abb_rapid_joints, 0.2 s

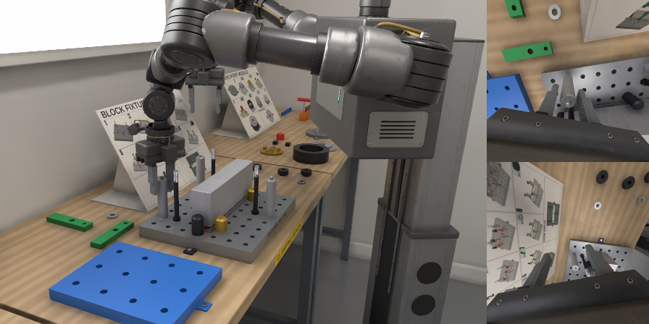R joints 128 49 -122 130 -73 17 84, 411 -331 244, 0 0 -100, -99 12 0, 66. L joints 100 -9 -116 78 -64 15 -52, 519 -36 110, 0 0 -100, -77 -64 0, 36. Torso joints 805. Base. Camera 424 982 514, -9 -94 -32, -100 9 3
T_ROB_R: MoveAbsJ [128.2,49.0,-122.3,130.3,-73.1,17.1,83.9], vmax, fine, tool0;
T_ROB_R: g_MoveTo 65.9;
T_ROB_L: MoveAbsJ [100.0,-9.1,-116.1,78.1,-64.4,15.0,-51.9], vmax, fine, tool0;
T_ROB_L: g_MoveTo 35.6;
Set_torso [804.7];
Set_base [0.0,0.0,0.0];

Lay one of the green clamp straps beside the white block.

T_ROB_R: MoveAbsJ [127.9,49.8,-122.7,130.3,-73.3,16.5,84.8], vmax, fine, tool0;
T_ROB_R: g_MoveTo 82.9;
T_ROB_L: MoveAbsJ [100.8,-8.9,-115.6,78.8,-64.9,15.4,-51.6], vmax, fine, tool0;
